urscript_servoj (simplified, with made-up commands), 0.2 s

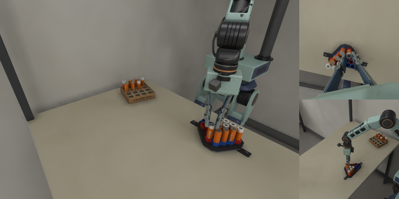R joints -29 39 -5 94 4 47 -8, 511 234 101, 1 0 -100, 52 -85 1, 20. Torso joints 407. Base. Camera 978 472 462, -54 -68 -50, -78 62 0
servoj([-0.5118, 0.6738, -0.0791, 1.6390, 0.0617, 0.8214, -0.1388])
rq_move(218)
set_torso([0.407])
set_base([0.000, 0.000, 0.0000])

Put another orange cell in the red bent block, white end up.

servoj([-0.5140, 0.6822, -0.0808, 1.6238, 0.0593, 0.8406, -0.1357])
rq_move(196)
set_base([0.000, 0.000, -0.0001])
